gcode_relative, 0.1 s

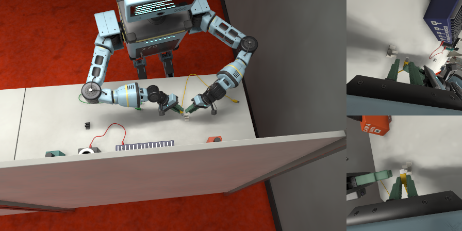R 493 20 64, 35 64 -68, -1 -73 -69, 14. L 519 64 85, 0 -68 -73, 1 -73 68, 26. Base. Camera 1028 -226 1341, -37 14 -92, 30 95 3

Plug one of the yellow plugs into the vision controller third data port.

T1 G91 G1 X5.1 Y-9.2 Z1.7 A-3.6 B0.2 C-0.9 S0.0
T2 G91 G1 X-1.8 Y9.3 Z2.6 A3.2 B-0.7 C0.5 S25.7
